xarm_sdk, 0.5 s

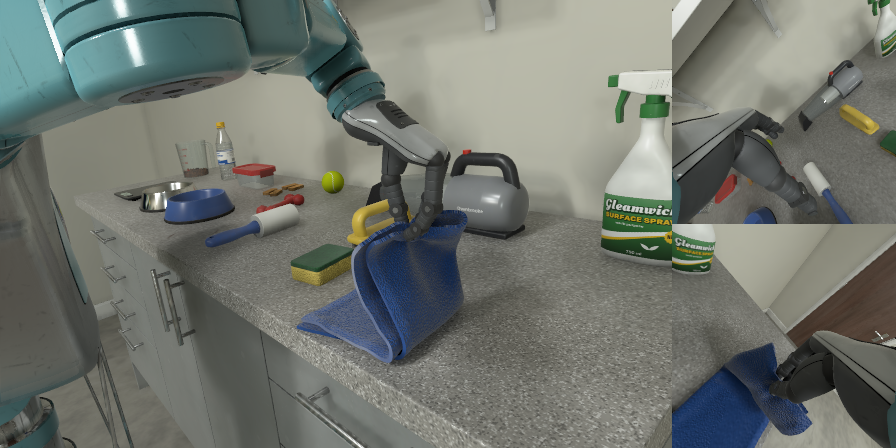R 424 -461 138, -1 6 -100, 16 -98 -7, 0, tips 15 35 125, 21 52 126, 3 50 127. L 473 -23 344, 0 0 -100, -100 0 0, 96, tips 15 12 123, 21 -106 124, 4 -106 125. Camera 68 -784 291, 58 76 -29, 77 -63 -11
right.set_servo_cartesian([424.4, -461.3, 138.2, -176.3, 0.0, 9.3])
right.set_gripper_position(4)
right.move_thumb(15.1, 35.4, 125.2)
right.move_index(20.9, 51.5, 126.0)
right.move_middle(3.0, 50.2, 126.6)
left.set_servo_cartesian([472.9, -22.7, 344.0, -180.0, 0.0, -90.0])
left.set_gripper_position(850)
left.move_thumb(15.1, 11.9, 123.1)
left.move_index(21.2, -105.6, 124.3)
left.move_middle(4.1, -106.2, 125.3)

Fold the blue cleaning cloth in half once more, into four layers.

right.set_servo_cartesian([435.1, -530.7, 116.3, -177.1, 0.2, 9.3])
right.set_gripper_position(0)
right.move_thumb(16.3, 49.1, 121.1)
right.move_index(20.0, 41.2, 122.0)
right.move_middle(4.1, 43.8, 123.4)
left.set_servo_cartesian([472.7, -22.9, 344.2, -179.9, 0.0, -90.0])
